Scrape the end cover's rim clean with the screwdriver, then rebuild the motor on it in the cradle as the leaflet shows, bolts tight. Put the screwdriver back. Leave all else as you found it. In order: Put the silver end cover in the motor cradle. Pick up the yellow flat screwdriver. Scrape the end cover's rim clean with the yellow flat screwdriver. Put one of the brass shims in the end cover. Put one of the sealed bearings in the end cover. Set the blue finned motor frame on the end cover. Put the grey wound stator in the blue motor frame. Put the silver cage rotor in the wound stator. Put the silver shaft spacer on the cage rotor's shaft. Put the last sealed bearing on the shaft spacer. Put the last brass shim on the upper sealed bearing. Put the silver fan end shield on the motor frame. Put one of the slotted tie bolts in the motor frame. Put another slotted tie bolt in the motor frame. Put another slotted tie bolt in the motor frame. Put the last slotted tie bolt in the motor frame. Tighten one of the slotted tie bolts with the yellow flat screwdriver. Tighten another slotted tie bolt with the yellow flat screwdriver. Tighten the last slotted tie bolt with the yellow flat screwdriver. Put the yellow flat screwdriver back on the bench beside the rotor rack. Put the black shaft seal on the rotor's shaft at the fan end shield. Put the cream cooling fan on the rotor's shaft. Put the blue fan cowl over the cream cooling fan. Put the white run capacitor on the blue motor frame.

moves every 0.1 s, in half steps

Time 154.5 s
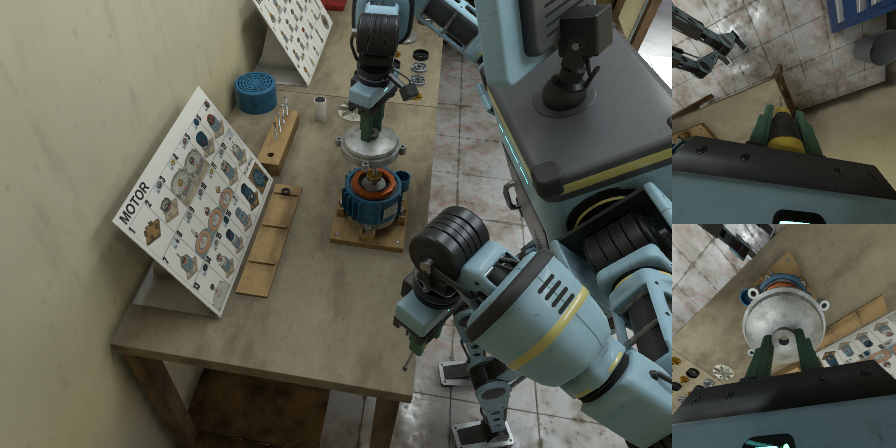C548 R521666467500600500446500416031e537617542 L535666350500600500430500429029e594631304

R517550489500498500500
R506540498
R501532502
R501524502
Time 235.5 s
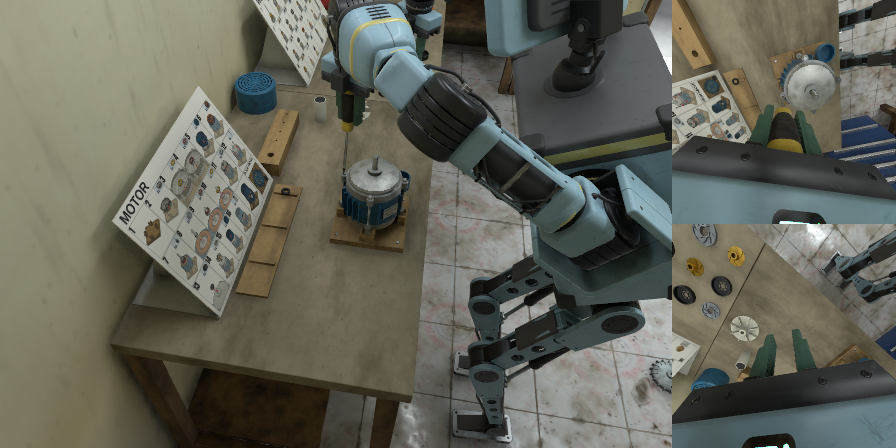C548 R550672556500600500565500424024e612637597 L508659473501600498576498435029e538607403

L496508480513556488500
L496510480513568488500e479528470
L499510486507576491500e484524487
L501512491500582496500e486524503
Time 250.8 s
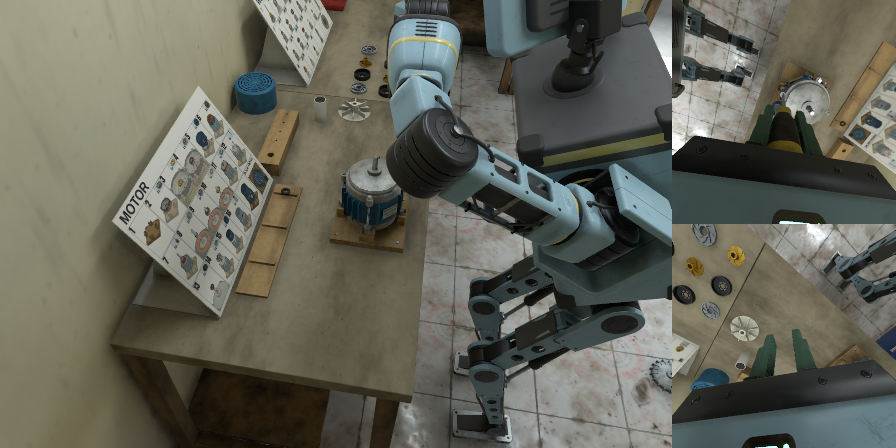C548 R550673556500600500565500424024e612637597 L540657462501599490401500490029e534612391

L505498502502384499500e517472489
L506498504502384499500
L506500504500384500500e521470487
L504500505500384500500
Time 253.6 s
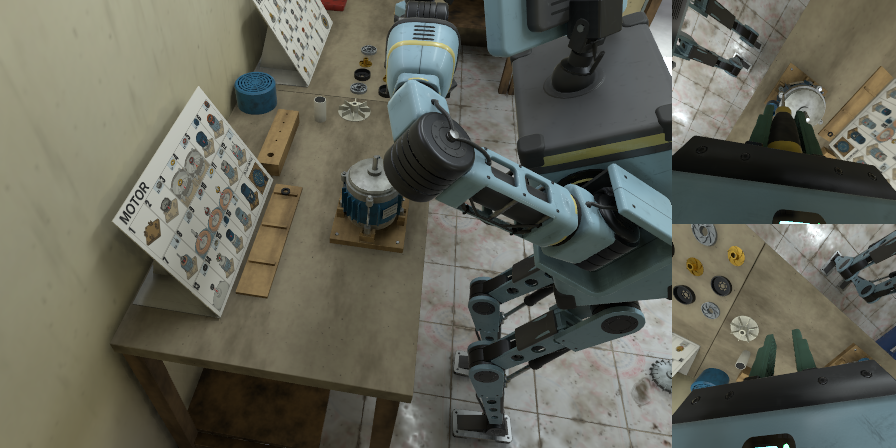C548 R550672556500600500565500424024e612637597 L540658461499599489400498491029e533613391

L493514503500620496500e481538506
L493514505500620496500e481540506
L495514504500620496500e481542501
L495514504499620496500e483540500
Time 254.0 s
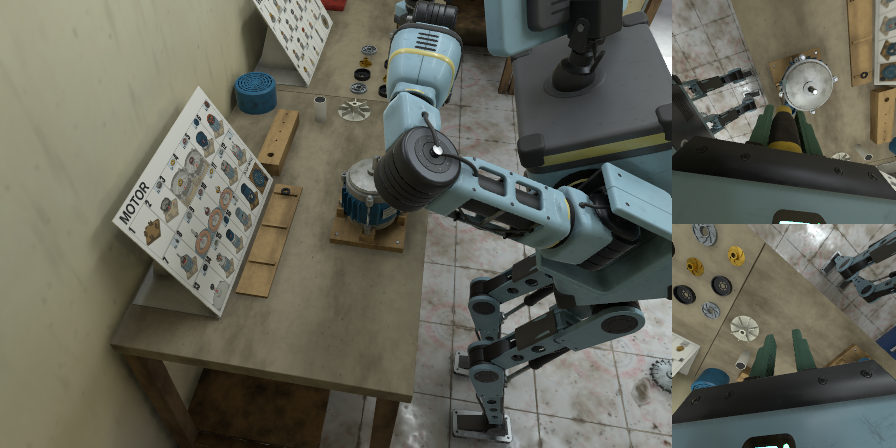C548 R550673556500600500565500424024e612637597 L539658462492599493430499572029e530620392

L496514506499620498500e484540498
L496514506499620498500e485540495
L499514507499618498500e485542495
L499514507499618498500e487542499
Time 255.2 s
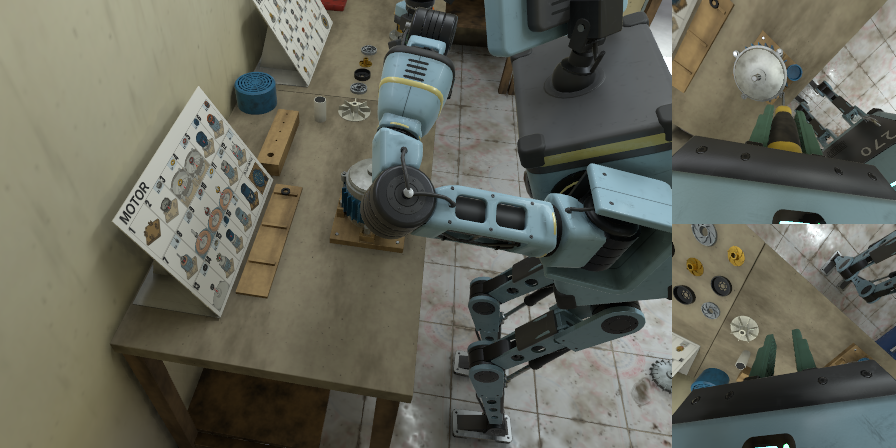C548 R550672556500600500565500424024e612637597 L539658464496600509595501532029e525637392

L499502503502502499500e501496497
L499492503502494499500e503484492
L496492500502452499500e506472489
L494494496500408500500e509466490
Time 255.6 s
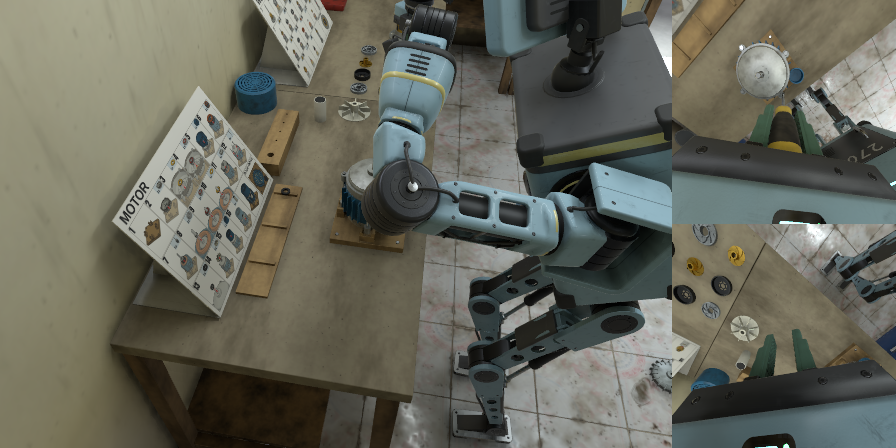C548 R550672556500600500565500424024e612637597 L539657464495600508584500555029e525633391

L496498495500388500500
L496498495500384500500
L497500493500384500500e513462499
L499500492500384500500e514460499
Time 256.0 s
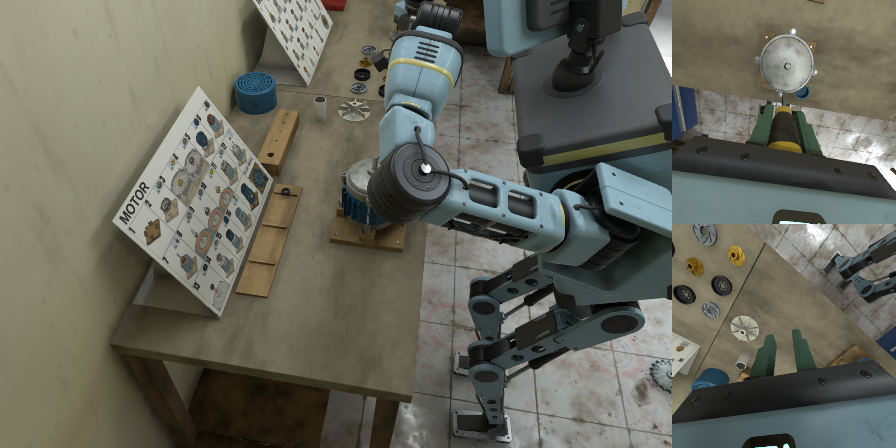C548 R550673556500600500565500424024e612637597 L538657463490599501511500599029e528626390

L501498493500382500500e515462505
L501498493500382500500
L502500495500384500500
L504500494500384500500e515468500
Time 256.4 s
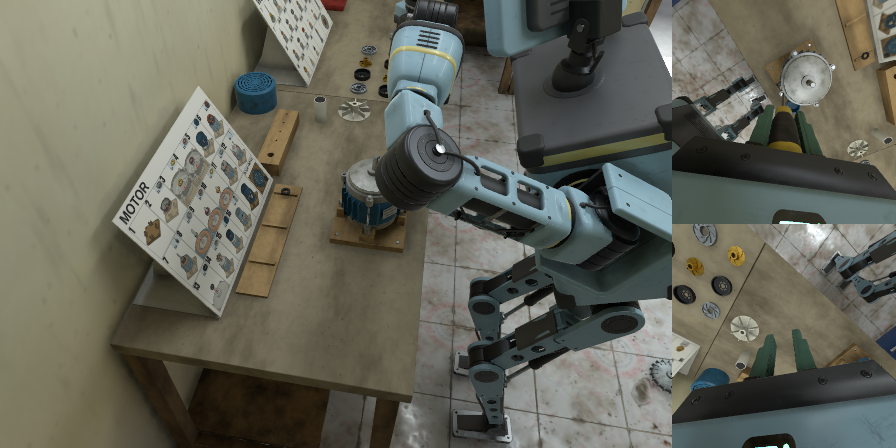C548 R550672556500600500565500424024e612637597 L539657462493599493430500571029e531619391

L507500495500384500500
L507498497500384500500e516470496
L506500500500384500500e517468495
L506500500500384500500
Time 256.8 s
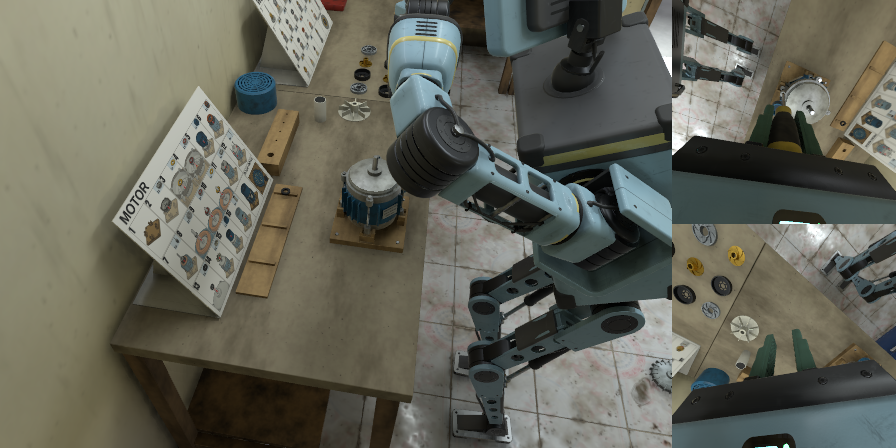C548 R550672556500600500565500424024e612637597 L540657462501599490400500490029e534611391

L507500501500384500500
L506500504500384500500e519470488
L504498505500382500500
L504498505500382500500e524468484
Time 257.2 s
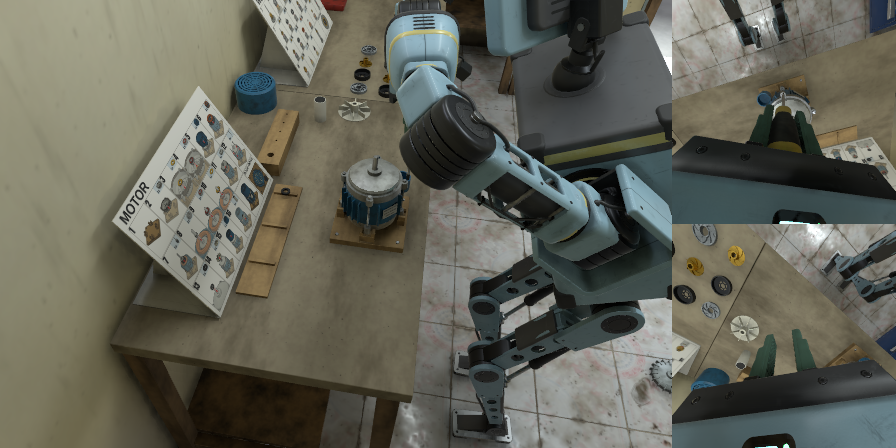C548 R550672556500600500565500424024e612636597 L541657462509599494446500416029e538605389

L504500505500384500500
L503500507501384502500e531464485
L499500509501384502500e535460486
L499498507500384500500e537460490
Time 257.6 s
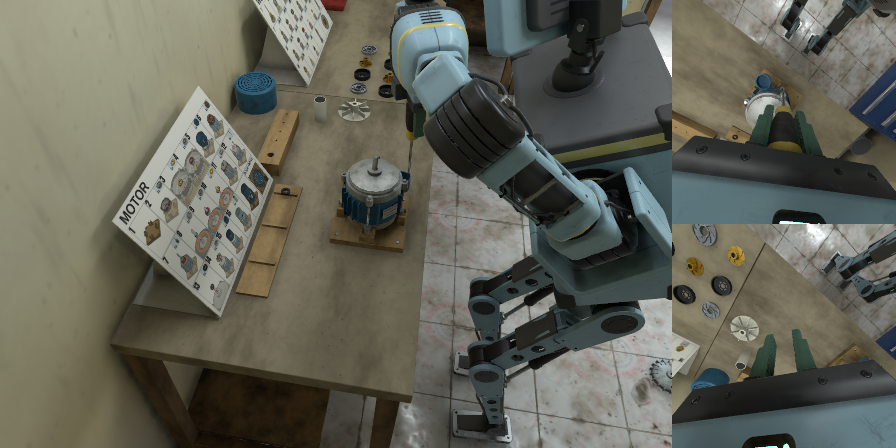C548 R550672556500600500565500424024e612637597 L541657464509600503531500405029e545597386

L498498505500384500500
L495500504500384500500e546458497
L493500505500388500500e543464500
L494500502500396500500e523482497
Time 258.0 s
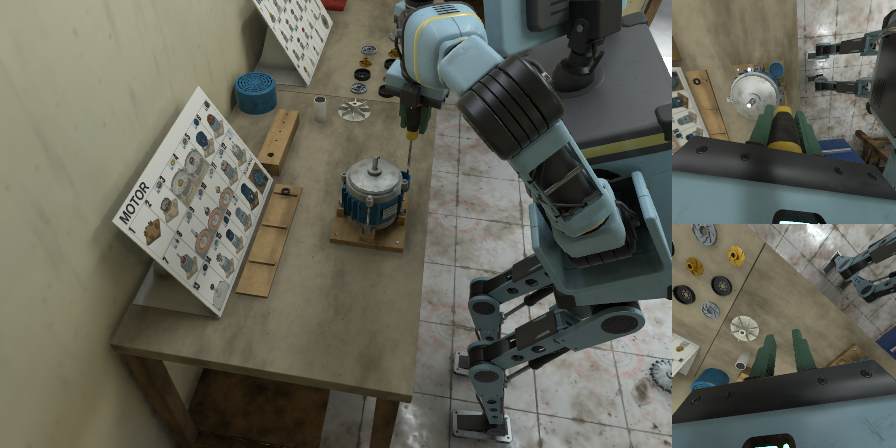C548 R550673556500600500565500424024e612637597 L540657464504600509592500462029e554589385

L496508501501432502500e503496497
L498518501
L502516499500534500500
L504506499500586500500
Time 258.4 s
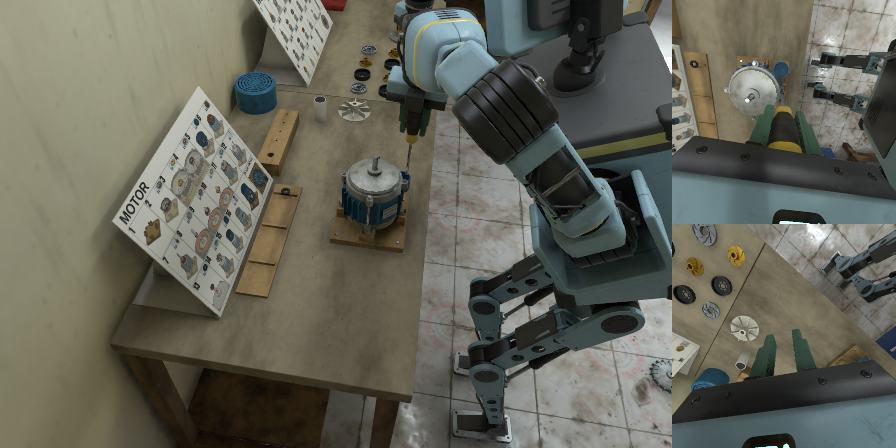C548 R550672556500600500565500424024e612636597 L540659464503600509592501462029e552590384

L505506496499612498500e451548496
L504506494499618498500
L505506491499620498500e459546506
L503506492499620498500e464542512
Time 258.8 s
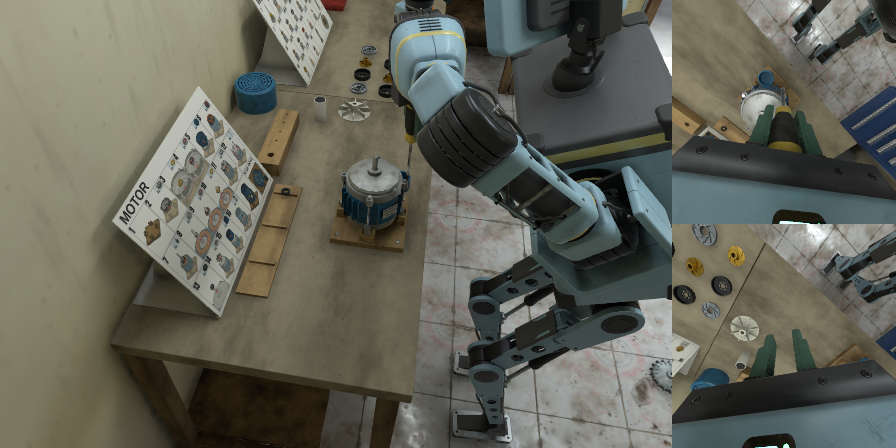C548 R550673556500600500565500424024e612637597 L541659464509600504529501404029e543600384

L503506490497618499500
L501506491497618499500
L496506491497618499500e475536519
L496506491497618499500e480530519
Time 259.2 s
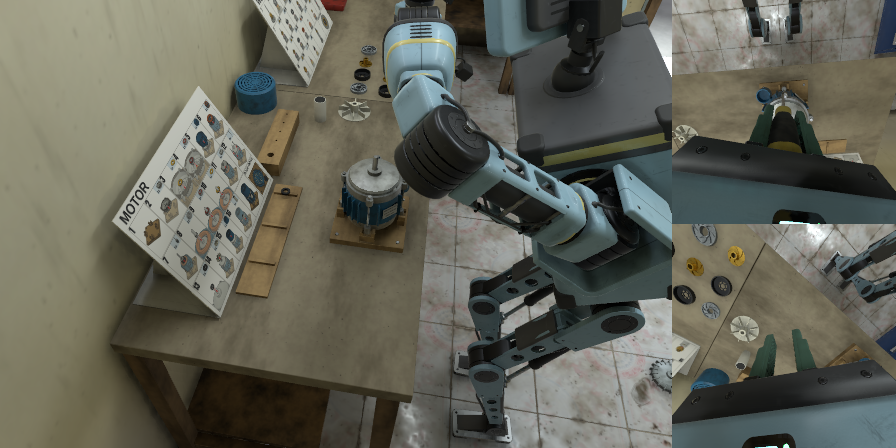C548 R550673556500600500565500424024e612637597 L541659463509600496444501417029e537608387

L494506491496618501500e481530516
L493506492496620501500e481532516
L489506494496620501500e483530516
L490506496497618503500e486528512
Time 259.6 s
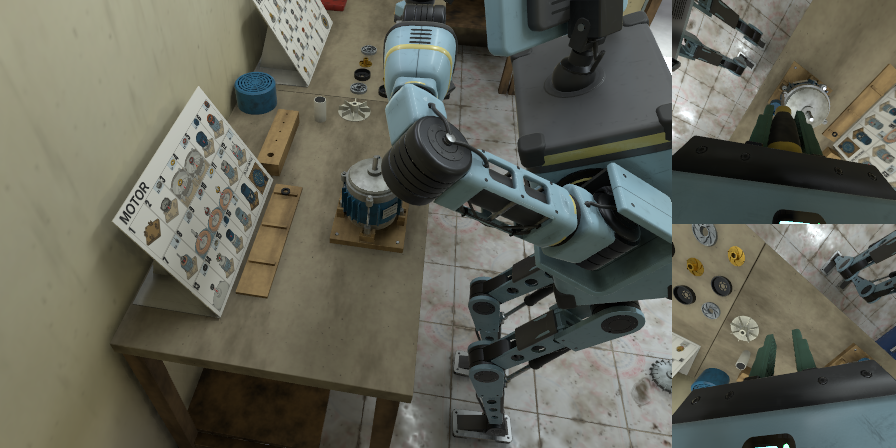C548 R550672556500600500565500424024e612636597 L541659462502600491400501491029e533615390

L488506496497618503500e487528510
L488506498497618503500e487528505
L489506500500618504500e488526503
L488506503500618504500e487530501
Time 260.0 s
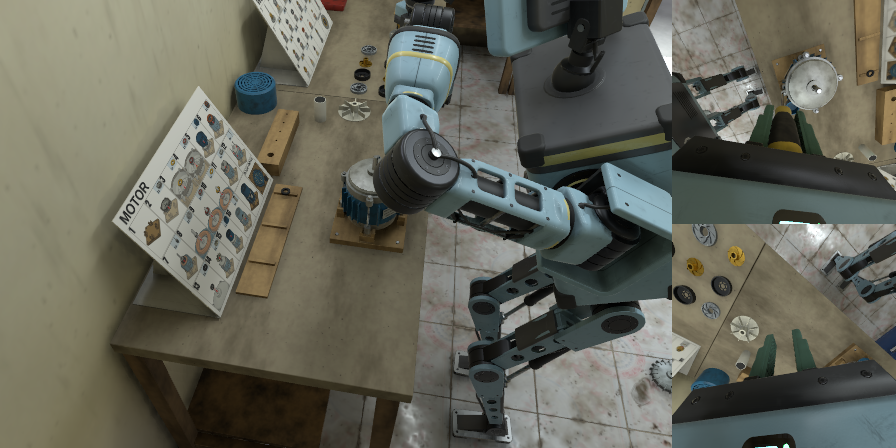C548 R550672556500600500565500424024e612637597 L540659462495600494430501572029e530621391

L489506504500618504500e487532501
L490506506502618506500e488532498
L493506509502620506500e490530496
L493506509504620505500e488536492
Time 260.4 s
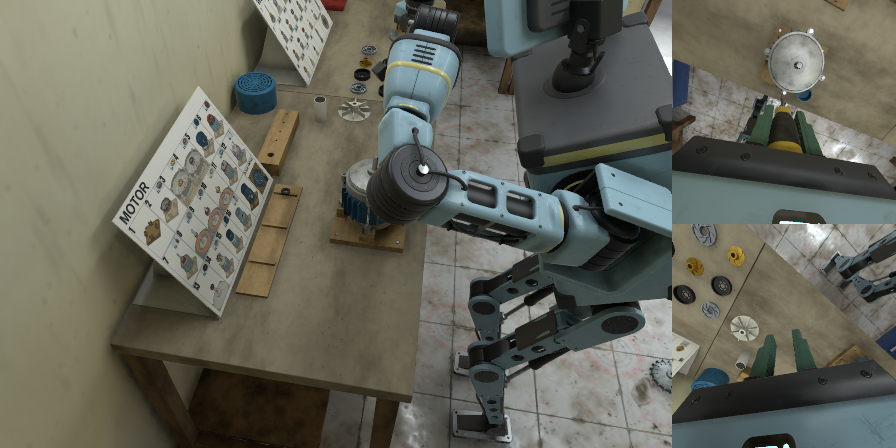C548 R550673556500600500565500424024e612637597 L539659462492600499513502599029e527627392

L494506511506618504500e488538492
L496506512508618503500e491536493
L499506513508618503500e490540491
L503506512510614503500e491538495
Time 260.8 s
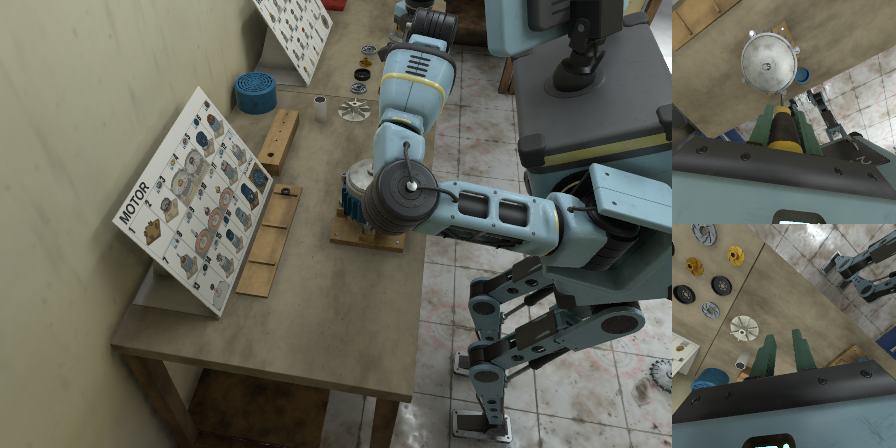C548 R550672556500600500565500424024e612636597 L539659463495600505584502553029e525634392

L502506510509578501500
L499506509509532501500
hold
hold
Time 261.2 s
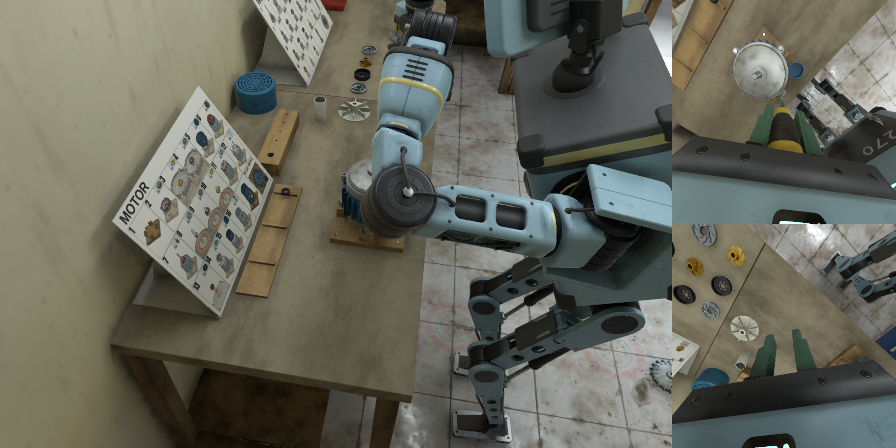C548 R550672556500600500565500424024e612637597 L539659463496600507595501532029e525637392

L499496507506502500500
L499486507506494500500e504482488
L498484505506452500500e507468486
L496490501507408501500e510466487
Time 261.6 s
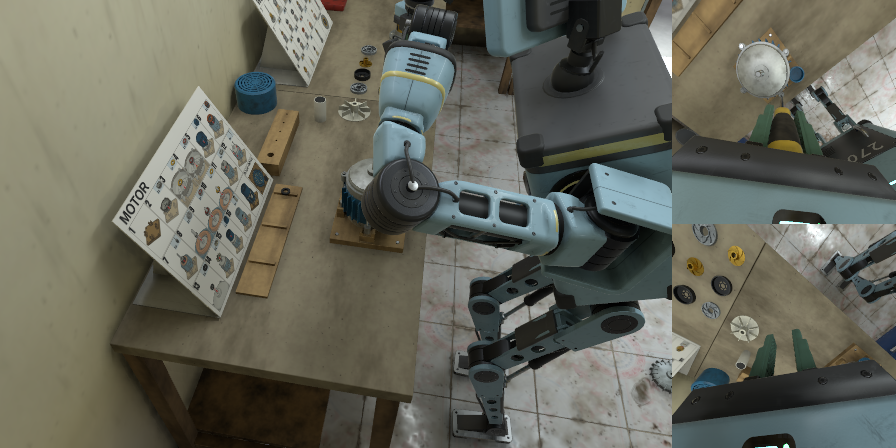C548 R550672556500600500565500424024e612637597 L539657464495600508584500555029e526633391

L494498496503388501500e510466492
L495500493500384500500
L497498493500384500500
L498500494500382500500e513464506
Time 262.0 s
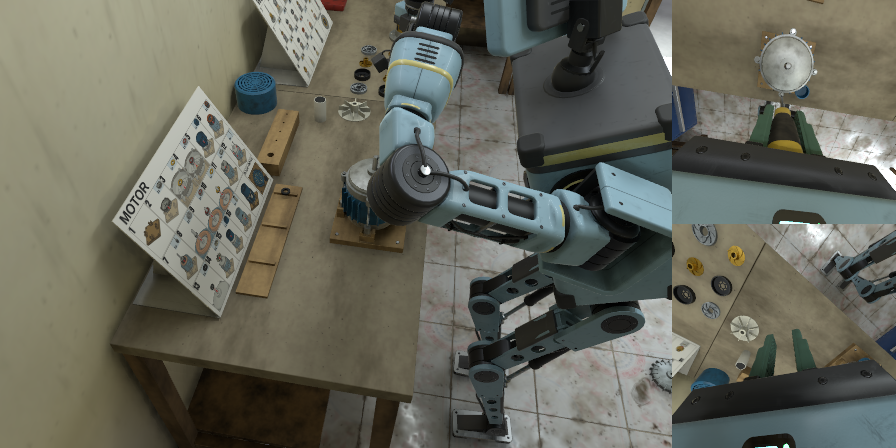C548 R550673556500600500565500424024e612636597 L539657463490599502511500599029e528626390

L500500494500382500500
L501500493500384500500e515464505
L504500494499384498500
L504498494499384498500e516466502
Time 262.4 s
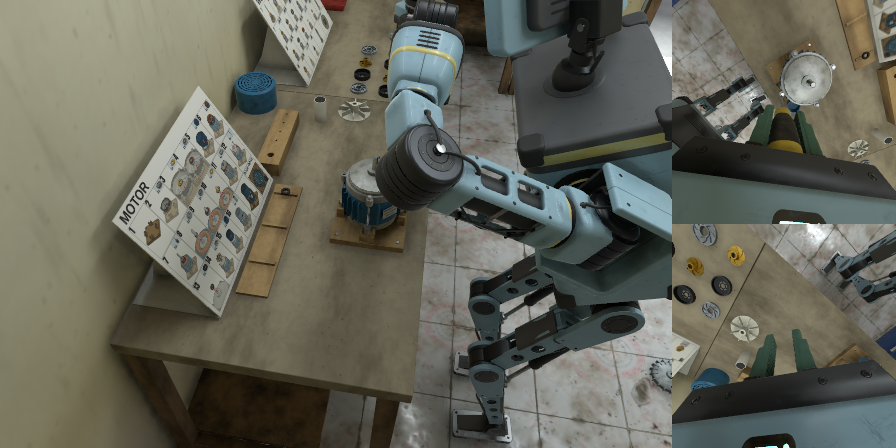C548 R550672556500600500565500424024e612636597 L539657462493600493430500571029e531618391

L507498495500384500500
L507498497500384500500
L506500500500384500500e516472496
L506500500500382500500
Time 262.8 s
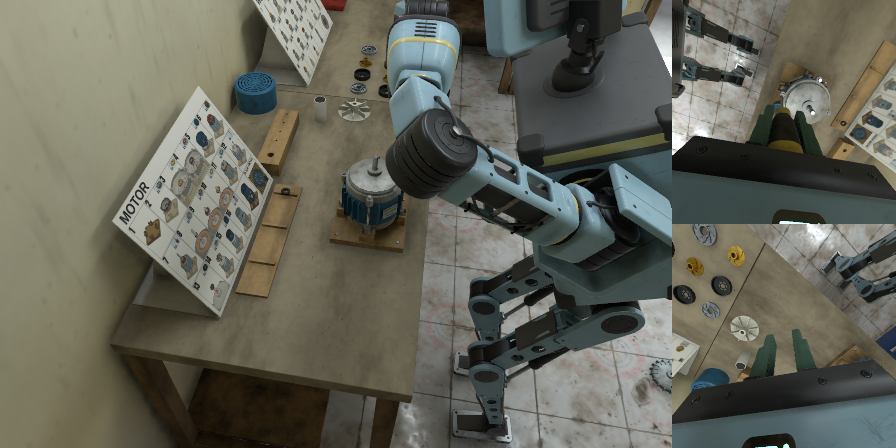C548 R550673556500600500565500424024e612637597 L540657462501599490400500490029e534612391

L507498501500382500500e520468490
L506500504500384500500
L506500504500384500500e521470487
L504500505500384500500
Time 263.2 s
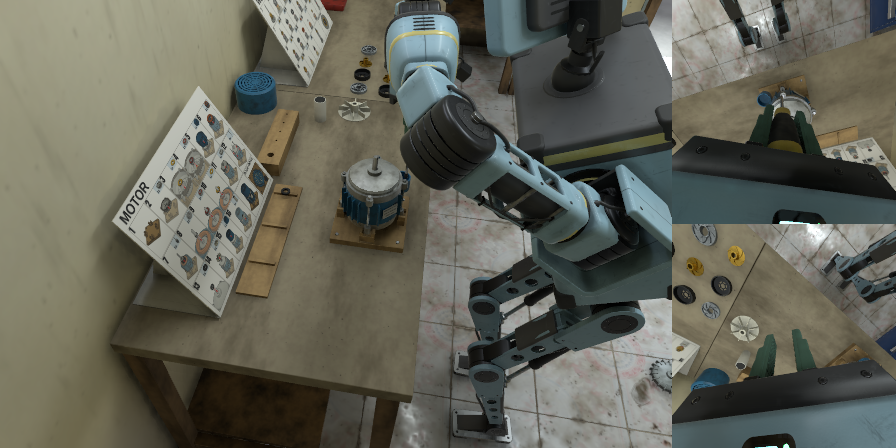C548 R550673556500600500565500424024e612637597 L541657462509599494445500416029e538605388

L502498506500384500500e526466485
L502498506500384500500
L501498508501384502500e533462487
L499500507500384500500e539460491
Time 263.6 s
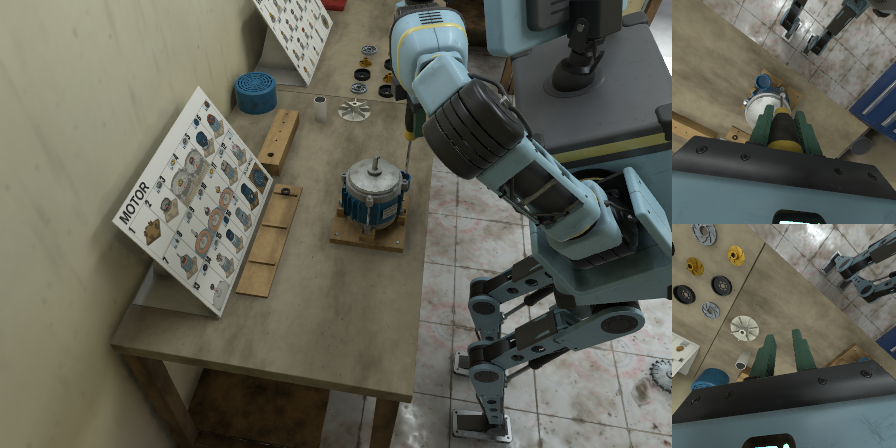C548 R550673556500600500565500424024e612637597 L541657463509600503530500405029e545598386

L498498505500384500500
L496498506500384500500e546458497
L495498504501388502500e540462499
L494500502500396500500e521482498
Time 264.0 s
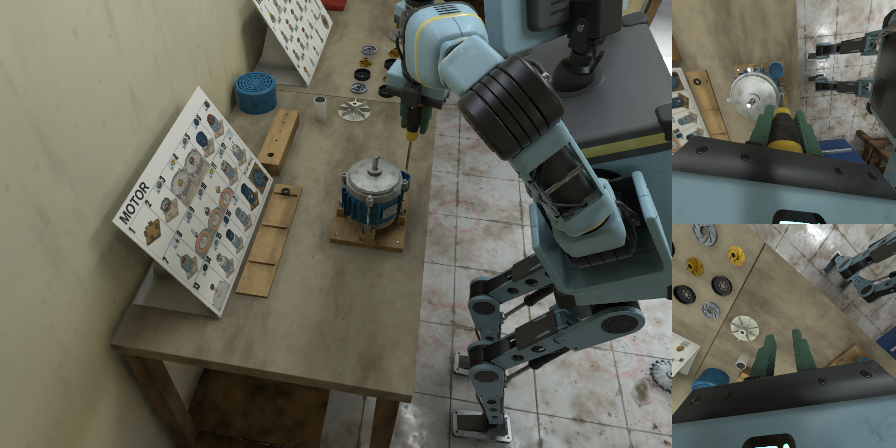C548 R550672556500600500565500424024e612637597 L540657464504600509592500461029e554589385

L494510502500430500500e504498499
L498522501500476500500e494506500
L502518499500534500500
L506516498500584500500
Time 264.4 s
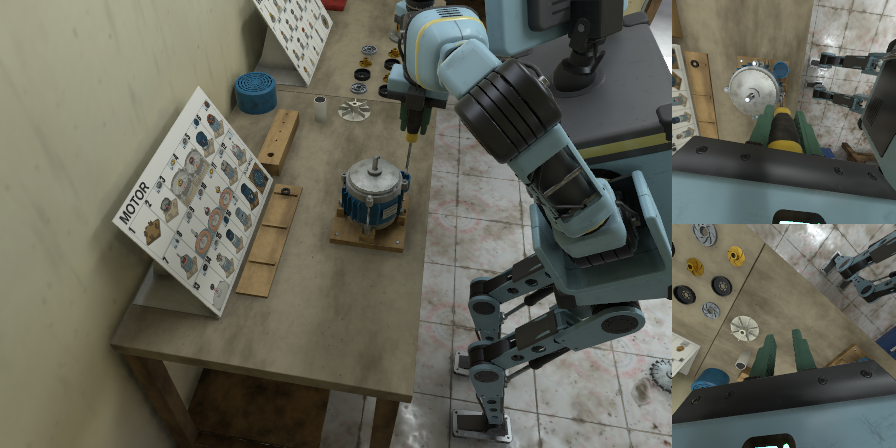C548 R550672556500600500565500424024e612637597 L540658464503600509593501463029e553590384

L503516497499608498500e449548497
L502516495499614498500e452548500
L502516495502616499500e456548503
L501516493502616499500e461546509
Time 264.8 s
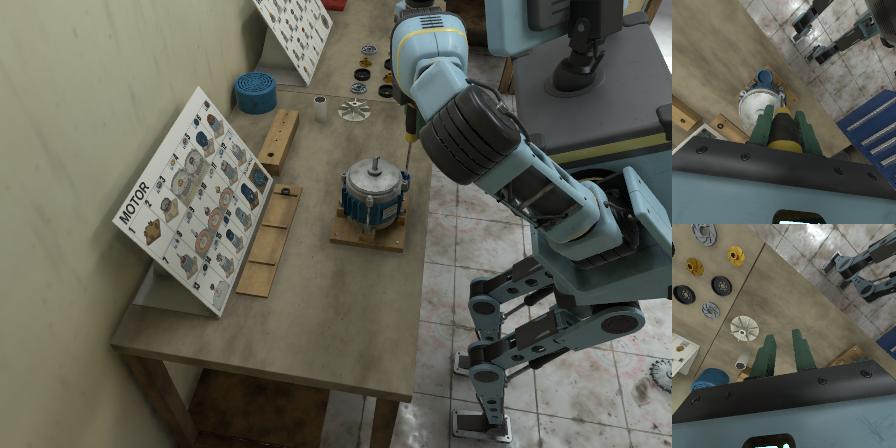C548 R550672556500600500565500424024e612636597 L541658463509600503533500406029e544599385

L500516494502616499500e463546510
L498516494501616497500e467544513
L497516497501616497500e471540514
L497516497501616497500e473540513
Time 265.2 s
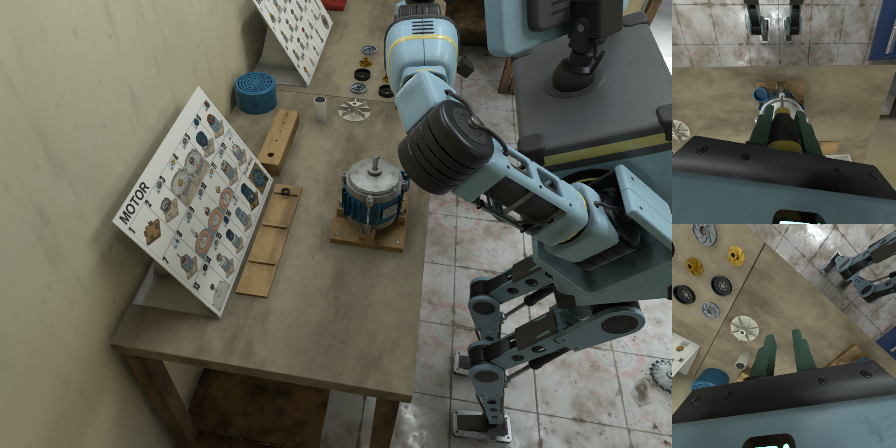C548 R550673556500600500565500424024e612637597 L541658462508599494450498413029e538606388

L495516498503616497500e474540510
L495516498503616497500e477538507
L494516500503616497500e478538511
L494516500500616496500e479540506
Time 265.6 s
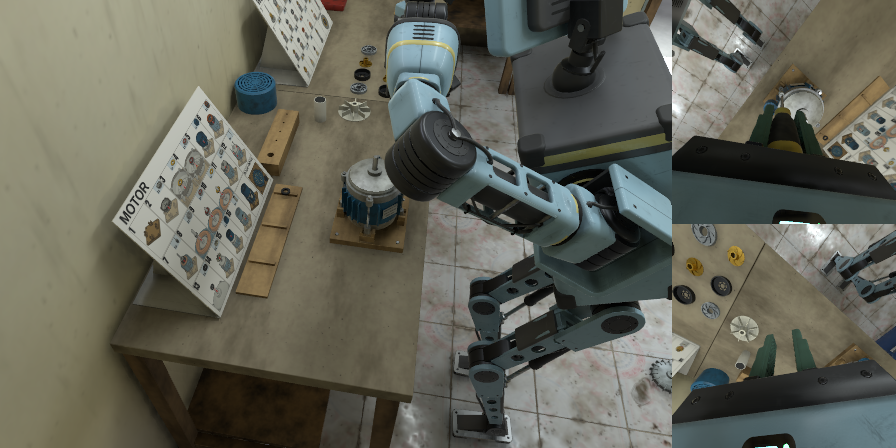C548 R550673556500600500565500424024e612637597 L540658461500599489402498481029e534613390

L494516502500616496500e480538504
L495518504500616496500e481538501
L495518504500616496500e481540501
L496518506500616496500e481542497
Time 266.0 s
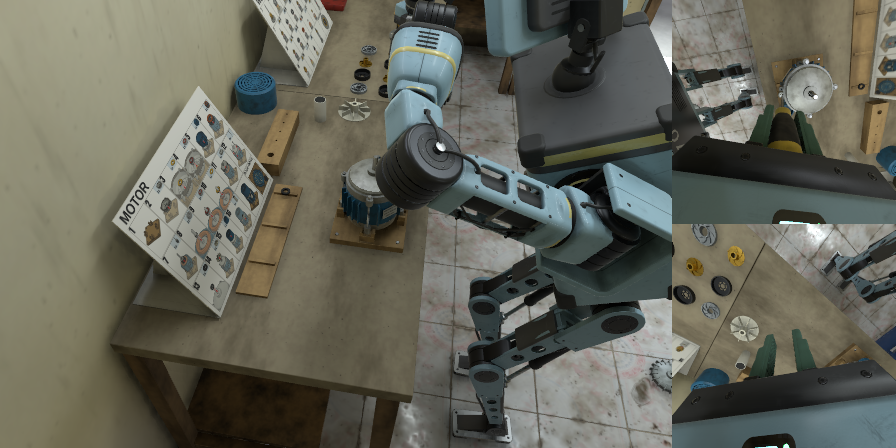C548 R550672556500600500565500424024e612637597 L539658462492599492422499562029e531619392

L496518506500616496500e483540496
L497518508499616496500e483542496
L499518507499616496500e484544498
L499516507499616496500e486542497
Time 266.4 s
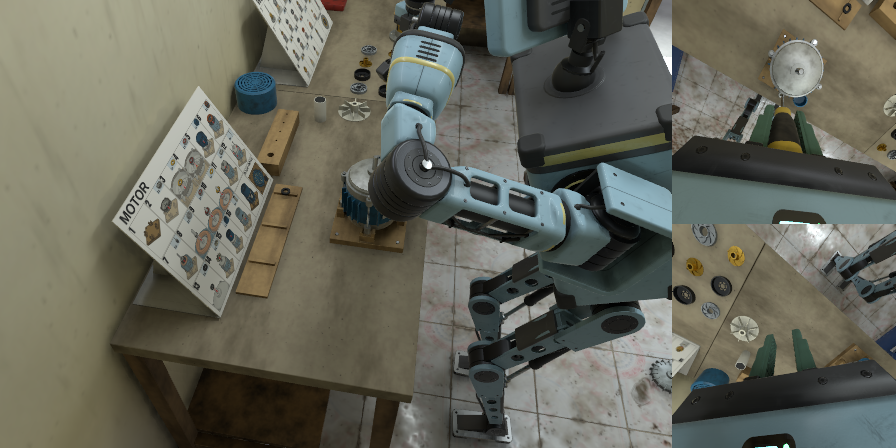C548 R550673556500600500565500424024e612637597 L539658463488599499496500600029e528625391

L500516506499616496500e486542493
L503516507500616496500e485544495
L503516507501616497500e488546496
L504516505499612498500e488546498
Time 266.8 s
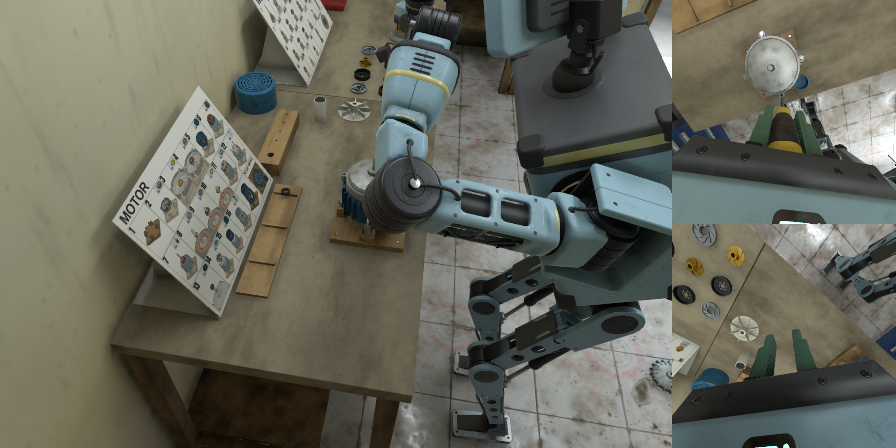C548 R550673556500600500565500424024e612637597 L539658463492599507573501568029e526632391

L503516503501576497500e492534497
L501516502501532497500
hold
hold
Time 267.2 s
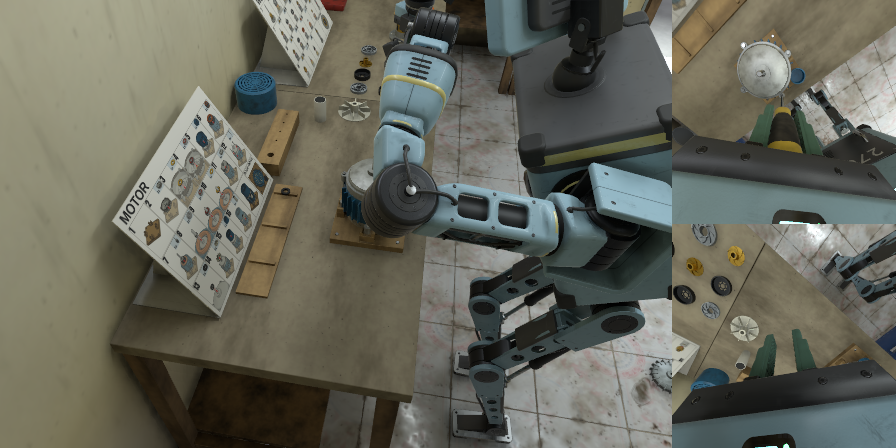C548 R550672556500600500565500424024e612636597 L539658463494599509587501549029e525635391

L499504503e501492493
L499494503e504474490
L500484500e509468486
L502478499500496500500e512462491
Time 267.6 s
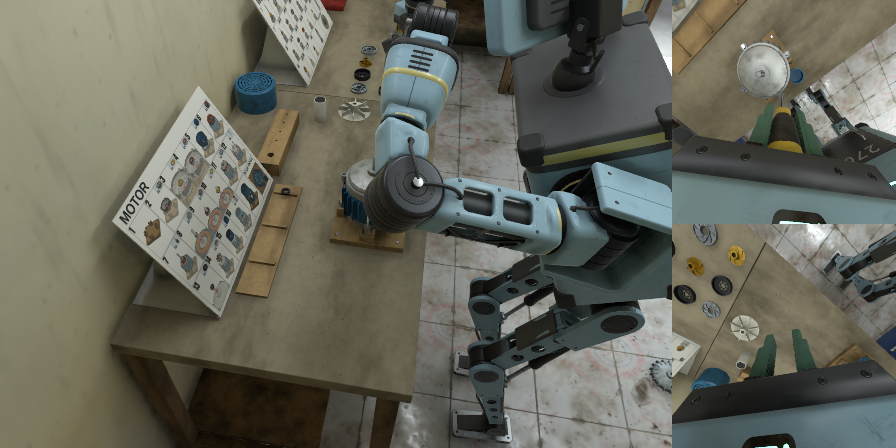C548 R550672556500600500565500424024e612636597 L539656464495599509587500549029e526630389

L499484498500464500500e521440483
L495490498500428500500e526434483
L492490497500406500500e523446493
L492494497500396500500e520458501
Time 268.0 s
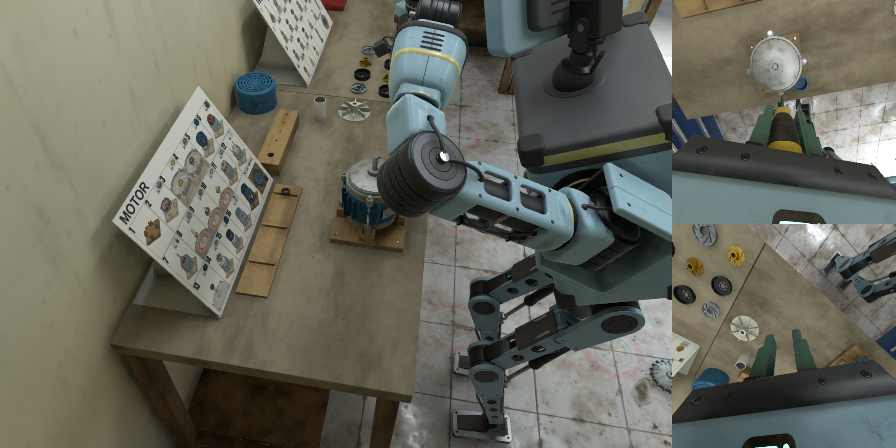C548 R550672556500600500565500424024e612636597 L538654463491600505547500588029e531618387

L492494497500392500500
L491496495500390500500e518466508
L490496496500390500500e520464507
L490498496500390500500e520466507
